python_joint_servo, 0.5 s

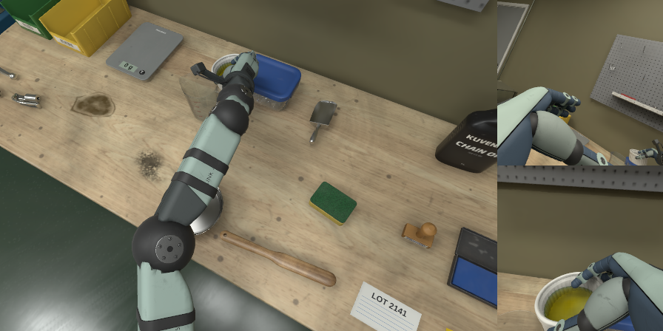R joints 117 6 -70 45 -40 5 102, 740 -472 176, 70 28 -66, 50 -85 17, 65, tips 11 -6 104, 16 56 106, 5 87 106, -9 84 103. L joints 135 68 89 134 29 19 22, 434 79 338, 28 -96 -10, -92 -24 -30, 81, tips 13 10 103, 18 -89 104, 3 -89 105, -11 -90 102. Torso joints 615. Camera 196 -383 732, 44 -9 -89, -28 -96 -4
right.servo_j([2.044, 0.111, -1.218, 0.780, -0.700, 0.084, 1.775])
right.gripper.move(0.065)
right.move_thumb(0.011, -0.006, 0.104)
right.move_index(0.016, 0.056, 0.106)
right.move_middle(0.005, 0.087, 0.106)
right.move_ring(-0.009, 0.084, 0.103)
left.servo_j([2.352, 1.188, 1.559, 2.344, 0.512, 0.335, 0.388])
left.gripper.move(0.081)
left.move_thumb(0.013, 0.010, 0.103)
left.move_index(0.018, -0.089, 0.104)
left.move_middle(0.003, -0.089, 0.105)
left.move_ring(-0.011, -0.090, 0.102)
torso.move(0.615)

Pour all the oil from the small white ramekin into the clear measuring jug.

right.servo_j([2.022, 0.075, -1.260, 0.771, -0.705, 0.091, 1.833])
right.gripper.move(0.055)
right.move_thumb(0.012, 0.004, 0.105)
right.move_index(0.017, 0.066, 0.105)
right.move_middle(0.003, 0.068, 0.105)
right.move_ring(-0.010, 0.084, 0.103)
left.servo_j([2.354, 1.188, 1.560, 2.344, 0.514, 0.333, 0.389])
